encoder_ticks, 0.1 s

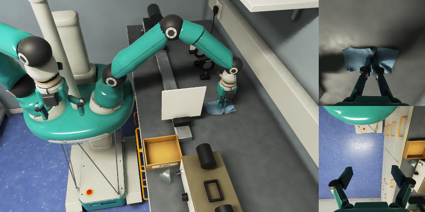R joints -49 27 78 -13 90 51, 367 51 269, 0 0 -100, 0 100 0, 96. L joints 73 21 86 -7 54 -70, 185 675 16, 0 0 -100, 1 100 0, 5. Torso joints 535. Camera 872 263 823, -66 11 -74, 16 99 1
1492,2354,2940,1900,3074,2624,96,2881,2284,3025,1968,2666,1247,5,535

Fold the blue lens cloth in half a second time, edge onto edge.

1491,2355,2938,1900,3074,2624,96,2880,2287,3026,1967,2662,1255,0,535
